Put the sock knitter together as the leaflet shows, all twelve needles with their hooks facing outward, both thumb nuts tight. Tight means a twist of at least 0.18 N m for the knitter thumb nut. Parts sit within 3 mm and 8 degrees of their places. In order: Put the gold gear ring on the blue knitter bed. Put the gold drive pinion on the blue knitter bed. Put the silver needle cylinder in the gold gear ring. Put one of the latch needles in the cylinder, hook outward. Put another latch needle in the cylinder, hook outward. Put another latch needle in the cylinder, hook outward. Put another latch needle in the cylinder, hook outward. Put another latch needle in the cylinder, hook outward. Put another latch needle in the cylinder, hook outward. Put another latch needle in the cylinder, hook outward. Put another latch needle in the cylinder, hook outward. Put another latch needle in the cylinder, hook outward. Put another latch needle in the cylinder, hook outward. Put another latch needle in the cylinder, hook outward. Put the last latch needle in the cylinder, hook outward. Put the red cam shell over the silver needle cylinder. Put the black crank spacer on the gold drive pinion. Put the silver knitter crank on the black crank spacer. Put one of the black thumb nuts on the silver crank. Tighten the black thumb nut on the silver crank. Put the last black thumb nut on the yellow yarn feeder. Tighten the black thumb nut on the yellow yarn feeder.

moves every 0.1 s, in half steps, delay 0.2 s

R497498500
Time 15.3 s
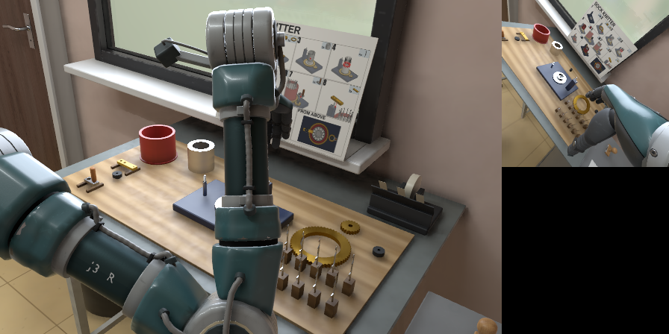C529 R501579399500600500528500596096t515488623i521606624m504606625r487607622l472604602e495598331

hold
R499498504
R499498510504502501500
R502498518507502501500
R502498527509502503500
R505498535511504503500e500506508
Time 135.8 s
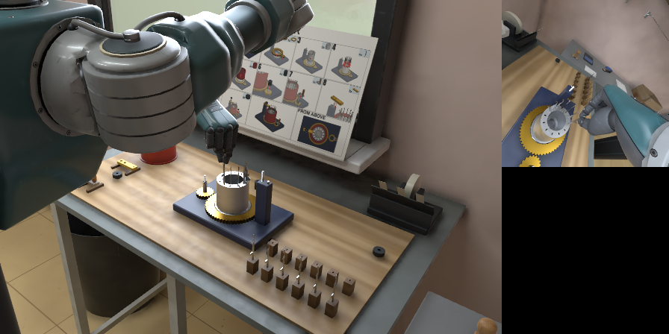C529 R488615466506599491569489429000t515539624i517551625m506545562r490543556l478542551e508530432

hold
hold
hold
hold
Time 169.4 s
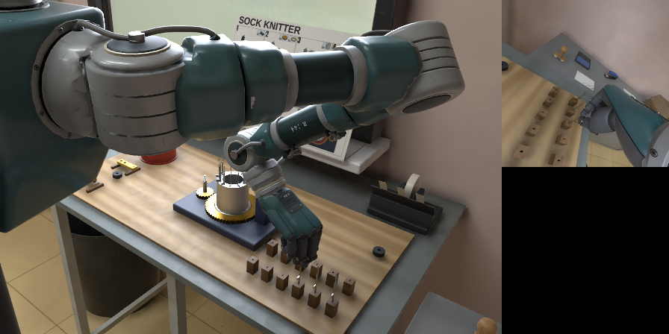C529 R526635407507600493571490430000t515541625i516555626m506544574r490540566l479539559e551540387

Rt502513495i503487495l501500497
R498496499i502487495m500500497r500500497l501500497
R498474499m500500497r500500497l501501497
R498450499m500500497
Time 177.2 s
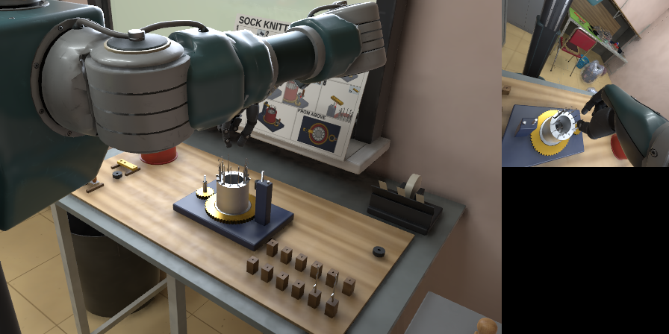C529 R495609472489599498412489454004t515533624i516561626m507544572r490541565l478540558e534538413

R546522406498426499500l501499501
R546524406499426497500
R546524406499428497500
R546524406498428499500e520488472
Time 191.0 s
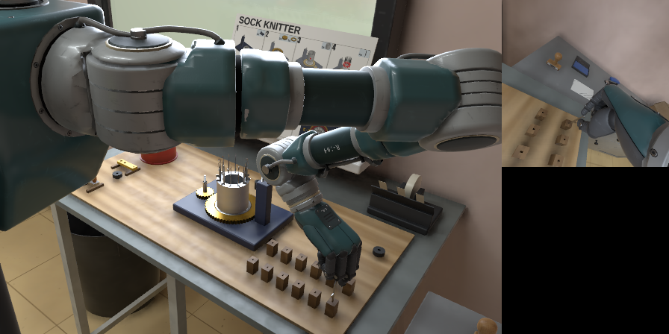C529 R540635396507599493571490430000t515536624i516558626m506544574r490540566l479539560e556542364

Rt500504500i500495500
Rt500504500
R498500499t501504498i501495498
Rt501508496i502491496m500500497r500501498l500500498
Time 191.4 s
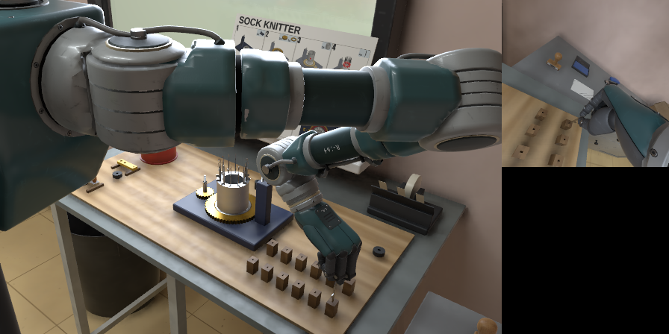C529 R540635396507599493571490430000t515539625i517554626m506544574r490540566l479539560e556542364

Rt501512495i502487495r500500497
Rm500500497l501500497
R497486498m500500497r500500497
R496464500m500500497r500500497l501501498
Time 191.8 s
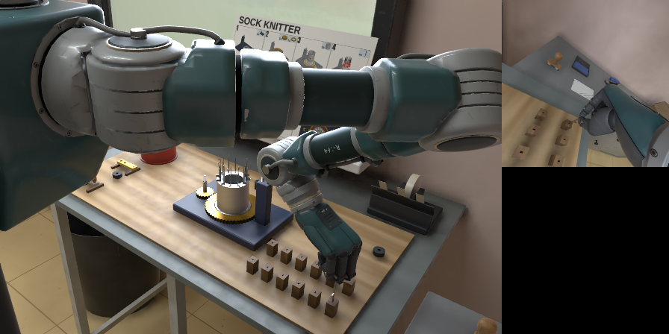C529 R540635396507599493571490430000t515540624i517552625m506544572r490541564l479539558e556542364

R497440501t502512496m500500497l500500498
R497424501500502500500i502489495m500500497r500500497l500500498
R490420512500516500500
R478426534500538500500m500500497r500501497l500501498
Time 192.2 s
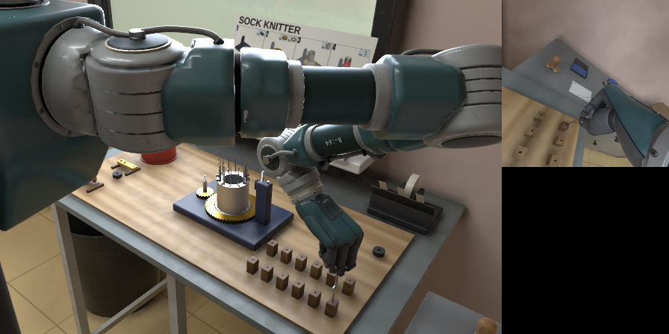C529 R540630396507599493571490430000t514540624i517552625m506544569r490540561l479540556e556540361

R471440557498558499500e495476561
R466456568498570499500m500500497r500501498l500501498e490482575
R463468569499574502500e489492566
R462472566499576502500e489496555
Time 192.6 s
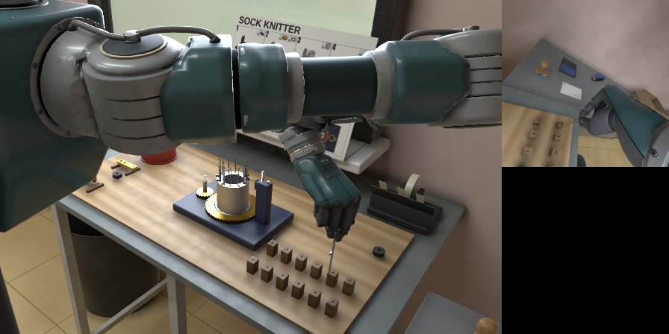C529 R537614402505600492553490416000t515541624i517552625m506544565r490541558l479541553e556535365

R465472566500576500500m500501499r499501499l500501499
R464472567500574500500
R463474569500574500500
R463474569500576500500r500502499
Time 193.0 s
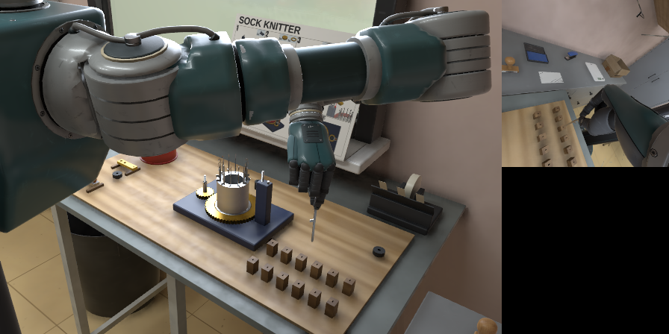C529 R530607416500599489503489401000t515541624i517552625m506544563r490541557l478541552e553533378

R464474567500576500500
R464474565502574501500
R464474565502574501500e496496510
R464474565502576501500e499494502
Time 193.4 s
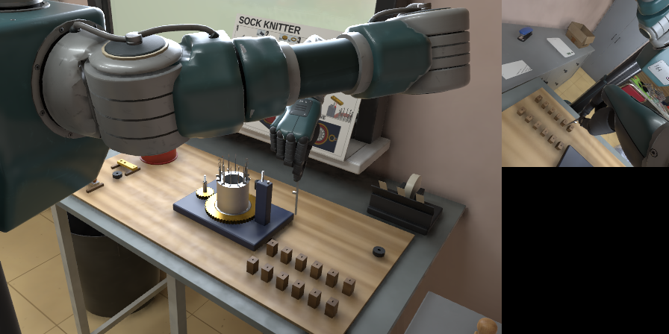C529 R523602430495599490452489413000t515541624i517552625m506545563r490543556l478542551e551534385

R464474565502576501500e500492500
R464474565502576501500
R464476565502576501500
R461480565500576500500
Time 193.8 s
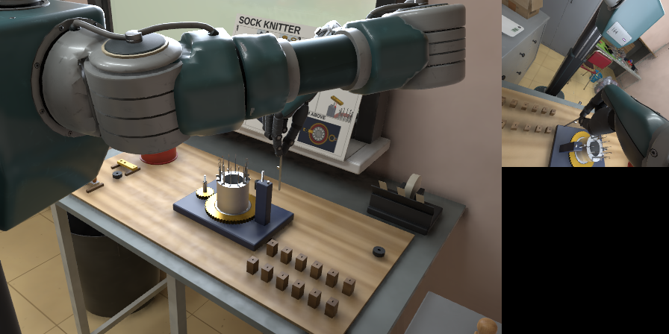C529 R516596444490599494415488449000t515541624i517552625m506545563r490543556l478542551e551532386

R461482565501574498500
R461486565503574499500
R462488566503576499500
R462492566503576499500
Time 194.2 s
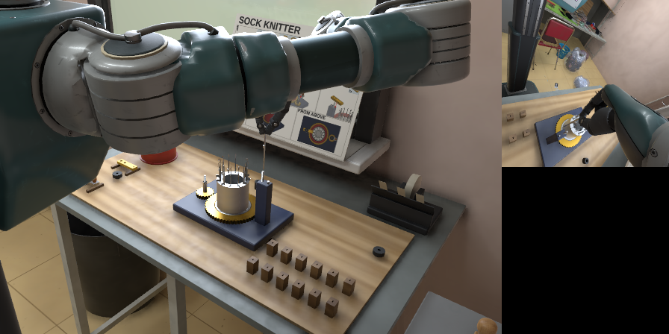C529 R508592458489599499401489499000t515541624i517552625m506545563r490543556l478542551e551531384

R462498566503576499500
R462508563503574499500e485454516
R469520549503558499500e482460524
R481532526503534499500e487480520
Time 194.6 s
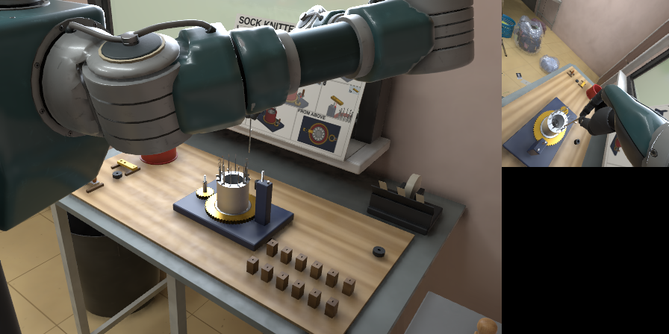C529 R501590472490599505414489550000t515541624i517552625m506545563r490543556l478542551e550526384

R493542507503514499500e497506512
R497542501e501520510
R498540499e502522508
R497536498
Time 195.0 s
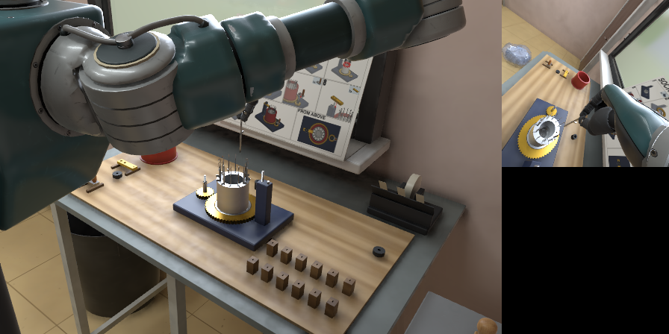C529 R497596479492599508431488572000t515541624i517552625m506545563r490543556l478542551e547521389

R497536498
R497536498
R498528499
R498514499
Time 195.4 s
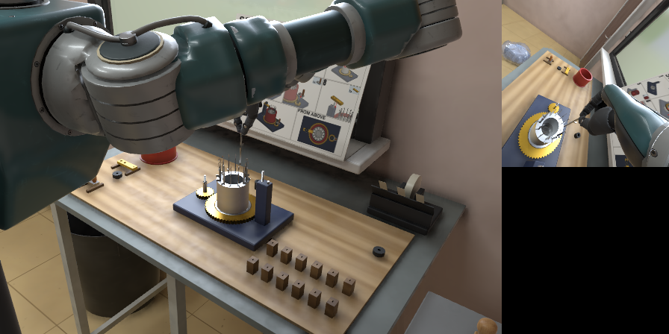C529 R498604479492599509431488572000t515541624i517552625m506545563r490543556l478542551e548524391

hold
hold
Rt503512496i502489496
R496498500
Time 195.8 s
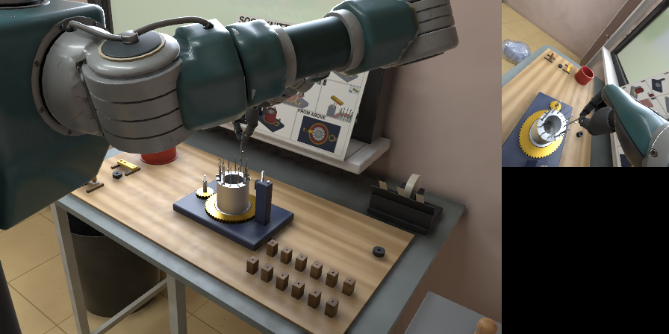C529 R498608479492599509431488572000t515541624i517552625m506545563r490543556l478542551e548527391

hold
R494498501
hold
hold
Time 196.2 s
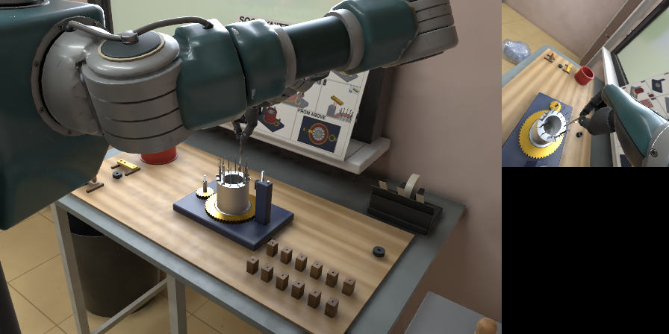C529 R498608479492599509431488572000t515541624i517552625m506545563r490543556l478542551e548527392

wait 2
R500502496501500498500
R502504494504500498500
R502506494
R499504497
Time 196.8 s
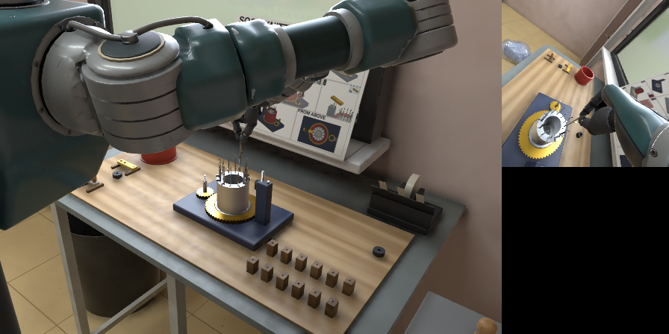C529 R498608479492599509431488572000t515541624i517552625m506545563r490543556l478542551e547526392

R498504499
R496502500
R496504500
hold
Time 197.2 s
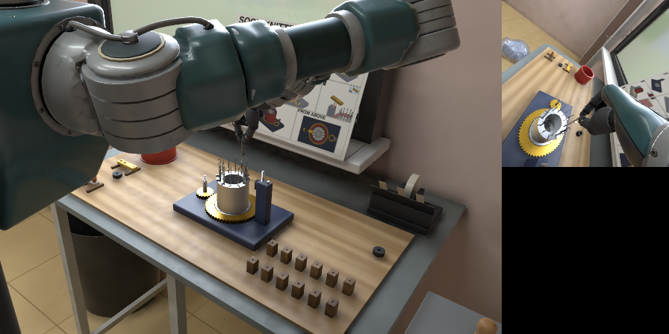C529 R498609479493599511431487571000t515541624i517552625m506545563r490543556l478542551e548527391

R498502499
R497502498
R497506498
R497508498
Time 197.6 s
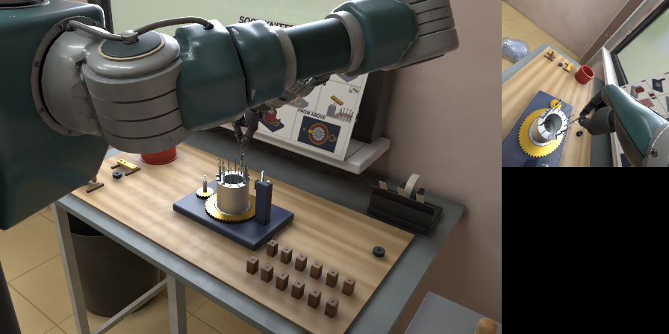C529 R498610479493599511431487571000t515541624i517552625m506545563r490543556l478542551e548527391

R498508499
R498508499
R496510500
R496512500
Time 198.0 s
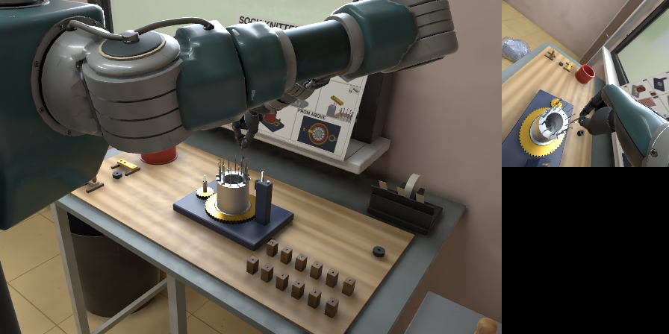C529 R498611479493599511431487571000t515541624i517552625m506545563r490543556l478542551e548528391

R497512498
R497510498
R497510498
R497510498
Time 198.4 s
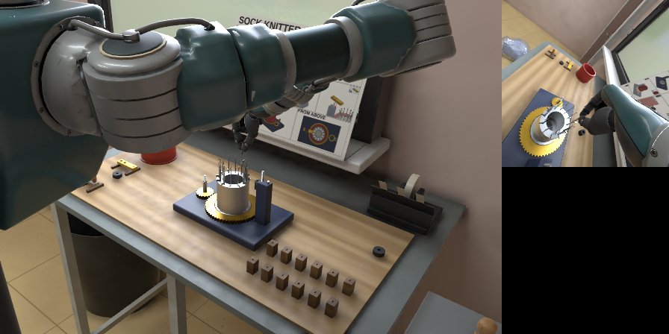C529 R498614479493599511431487571000t515541624i517552625m506545563r490543556l478542551e548530392

R496510500
R496510500
hold
hold
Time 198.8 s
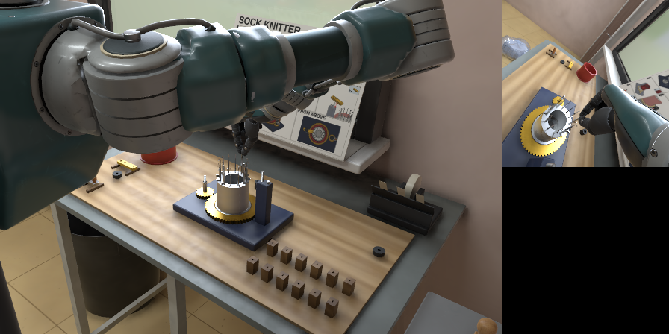C529 R498616479493599511431487571000t515541624i517552625m506545563r490543556l478542551e548531392

hold
hold
R498500499
hold
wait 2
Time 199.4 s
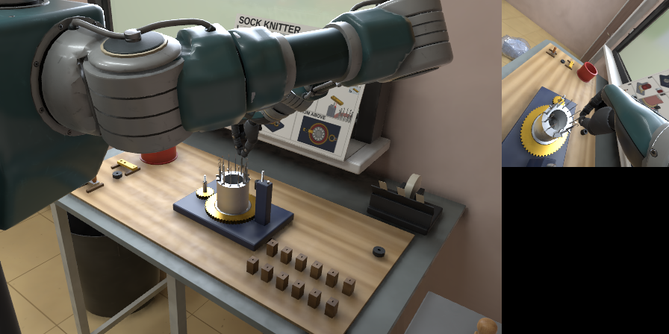C529 R498617479493599511431487571000t515541624i517552625m506545563r490543556l478542551e548532393

R497498498t502506498i501493497
Rt500501500i500499500
R497496498t500499500i500501500
R497494498t500499500i500502500
R497492498t500498500i500502500
R496492500t500498500i499503500
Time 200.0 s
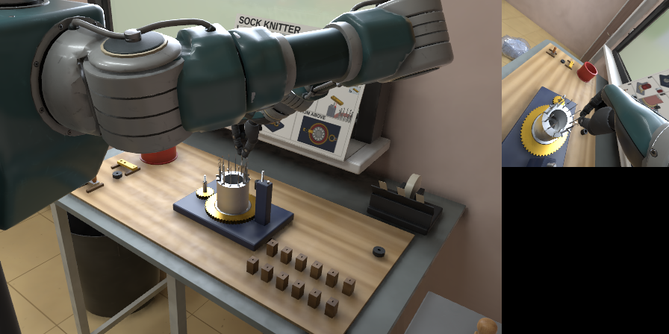C529 R498617479493599511431487571000t515540624i516554626m506545563r490543556l478542551e548532392

Rt500494500i499506500m500500502r500499502l500499501
Rt500495500m500499507r500498506l501498505
Rm500499505r500499504l500499504
Rm500499507r500498506l501498504
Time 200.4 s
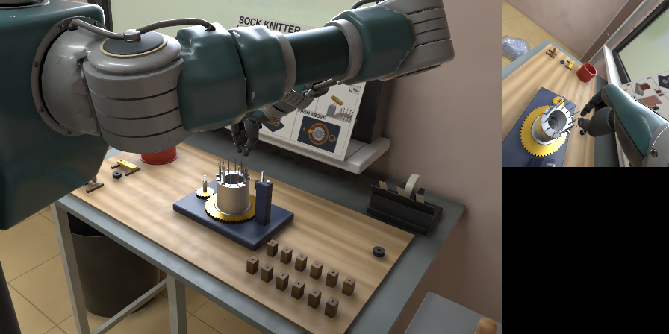C529 R498616479493599511431487571000t515537624i516557626m506545563r490543556l478542551e548531392

Rm500500505r500499505l501498503
Rm500500505
R498490499t500499500i500501500l500500502
R498472499r500500501
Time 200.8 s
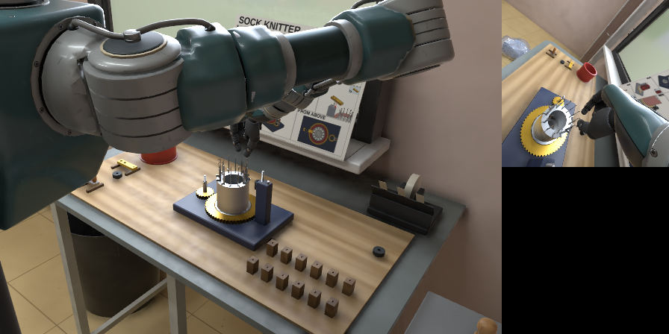C529 R498616479493599511431487571004t515533624i516561626m507544571r490541563l479539557e548531392

R497458498r500500501
R497456498l500500501
R497468498
R498484499
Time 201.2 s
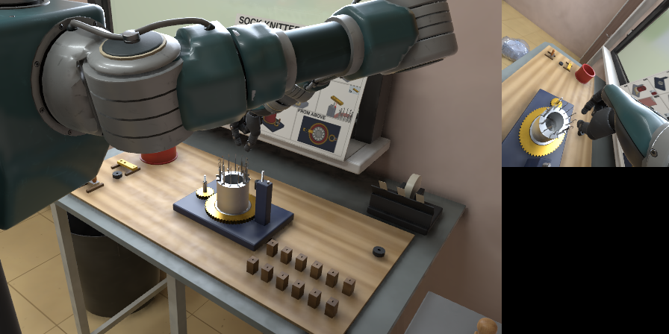C529 R498611479493599511431487571005t515533624i516561626m507544574r490541565l479539559e548528391

hold
hold
hold
R496498500 B501504500
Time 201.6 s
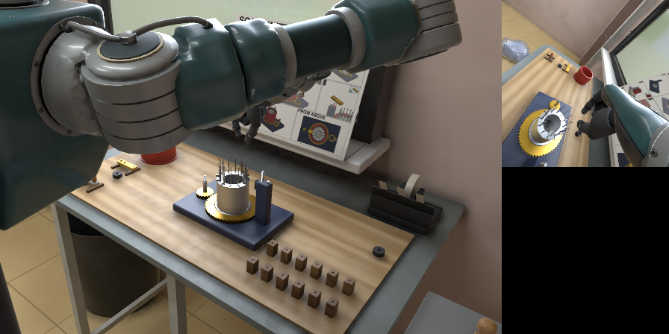C529 R499607479493599511431487571005t515533624i516561626m507544574r490541566l478539559e548526390

B502514500
B505530499
B507545499
B510555499
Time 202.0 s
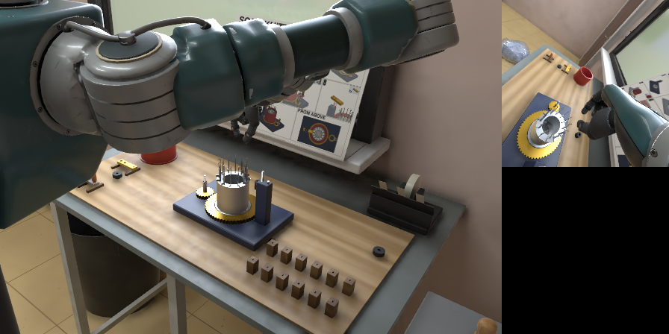C529 R497607480492599511431487572005t515533624i516561626m507544574r490541566l478539559e546526392

B510559499
B510558499
B508552499
R503498492 B507540499
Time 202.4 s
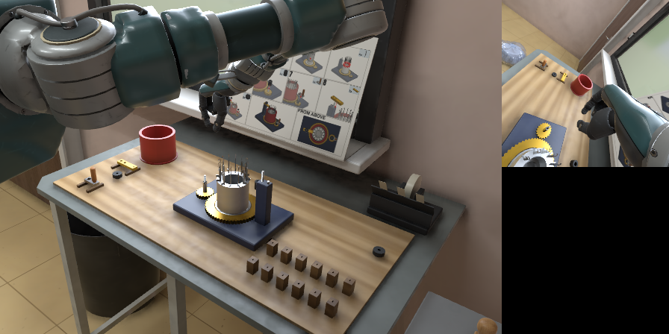C529 R477607495493599510431488572005t515533624i516561626m507544574r490541566l478539559e529525405

B504525499
B502510499
hold
hold
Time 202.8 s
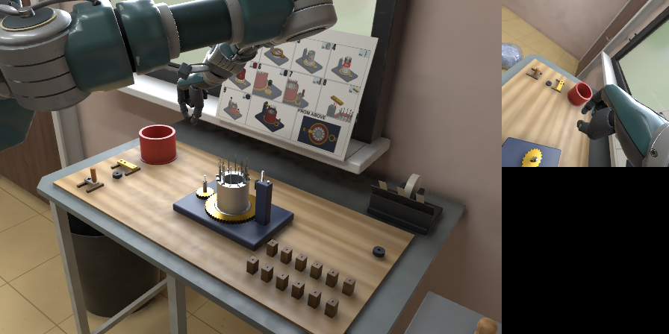C529 R465607504493599510432488572005t515533624i516561626m507544574r490541566l478539559e516526414

hold
hold
hold
hold
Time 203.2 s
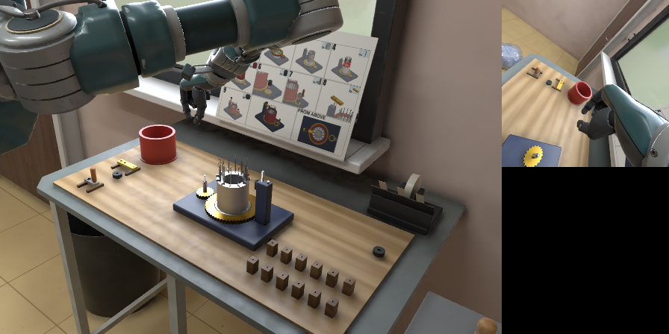C529 R467607502493599511432487572005t515533624i516561626m507544574r490541566l478539559e516526414

hold
hold
hold
R496498500500496500500
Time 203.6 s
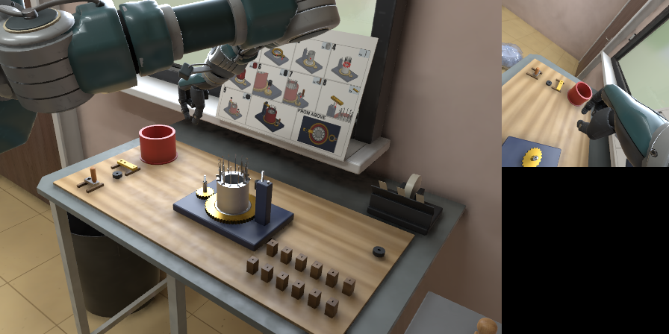C529 R467607503493599511432487572005t515533624i516561626m507544574r490541566l478539559e515526414

R496494500500480500500
R498490499500460500500
R500494500500440500500
R497500501498430499500
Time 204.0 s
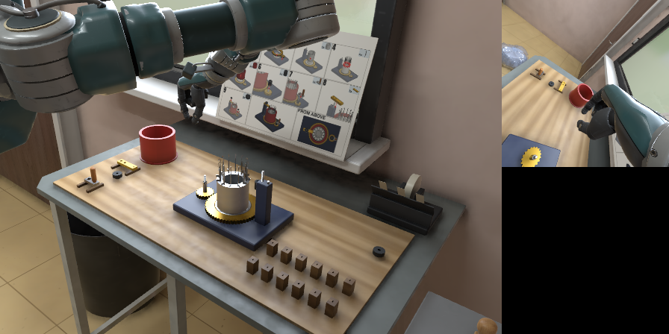C529 R466606503492599510425487565005t515533624i516561626m507544574r490541566l478539559e516528414

R496506502498424499500
R496506502498424499500
R496506500500424500500
R497506498501424498500
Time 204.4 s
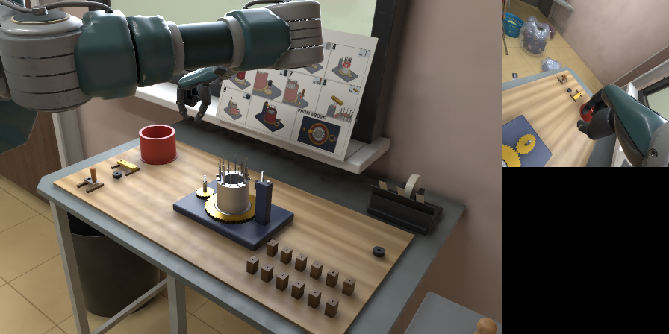C529 R467606503489599505403488522005t515533624i516561626m507544574r490541566l478539559e513538421

R497506498499424497500
R497506501499424497500
R494506501499422497500
R496508500499422497500
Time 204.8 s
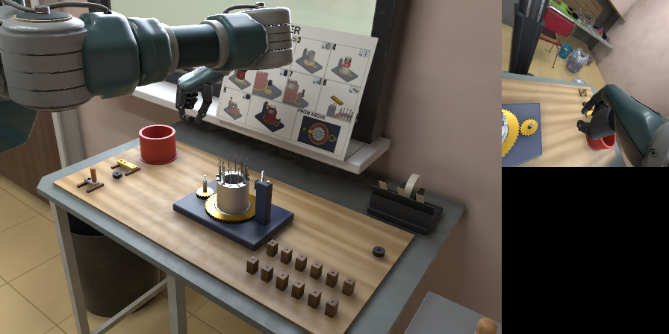C529 R467608503488599499406488469005t515533624i516561626m507544574r490541566l478539559e504543435

R497506498500424496500
R498506499500424496500
R498506499500424496500
R497506498500424496500
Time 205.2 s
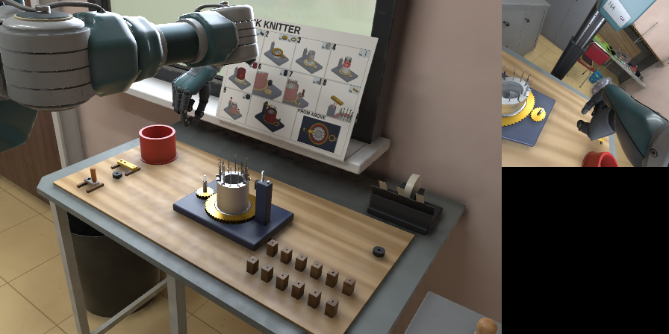C529 R466609503490599494430489429005t515533624i516561626m507544574r490541566l478539559e490545448

R497506498500424496500
R497506498502422497500
R496506500501422498500e467480515
R497506498501424498500
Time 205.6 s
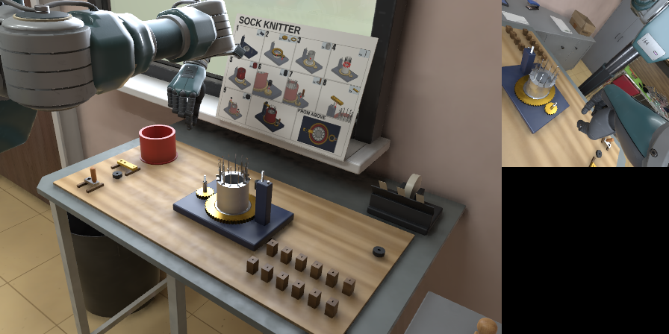C529 R466611503496599490483490402005t515533624i516561626m507544574r490541566l478539559e478545456

R497506498501424498500
R497506498501424498500
R497504498501424498500
R497506498501426498500
